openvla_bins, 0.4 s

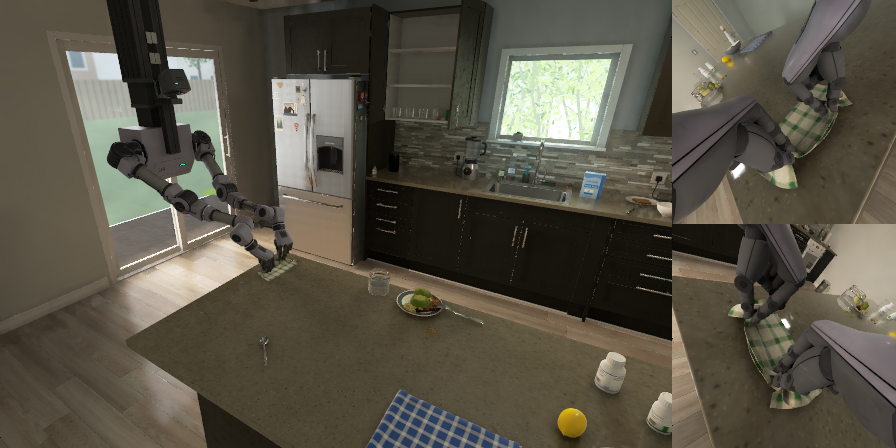R -328 214 1714, -2 91 42, 100 1 5, 0, tips 15 39 125, 21 52 126, 5 50 125, -12 41 57, -27 38 52. L -274 168 1786, -6 95 31, -51 -30 81, 0, tips 14 -37 125, 20 -48 125, 5 -47 125, -12 -43 56, -28 -40 51. Base. Camera 852, 0 -93 -37

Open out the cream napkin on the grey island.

128 128 128 128 128 128 0 128 128 128 128 128 128 128 128 128 128 130 126 128 129 128 126 136 135 131 131 124 0 128 128 128 128 128 128 128 128 128 128 128 128 128 128 128 128 128 128
